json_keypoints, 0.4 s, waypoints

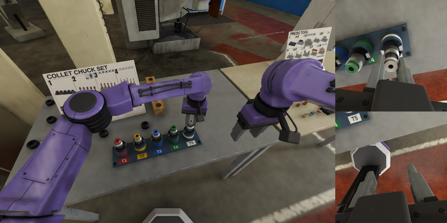R 356 -248 1103, 1 0 -100, 19 -98 0, 59. L 492 -106 990, -1 0 -100, -16 -99 0, 24. Base. Head 0 49. Camera 129 0 1472, 66 0 -75, 0 -100 0
{"right": {"points": [355.3, -247.9, 1223.4, 348.4, -209.0, 1103.4, 363.6, -286.7, 1103.5]}, "left": {"points": [493.1, -106.6, 1110.1, 488.5, -128.0, 990.0, 495.7, -84.1, 990.1]}, "base": [0.0, 0.0, 0.000], "head": [-0.001, 0.849]}

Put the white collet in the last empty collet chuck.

{"right": {"points": [355.3, -247.1, 1223.9, 347.7, -208.8, 1103.7, 364.1, -286.3, 1104.1]}, "left": {"points": [492.9, -106.7, 1100.8, 490.4, -116.3, 980.8, 493.7, -96.1, 980.8]}, "base": [0.0, 0.0, -0.001]}
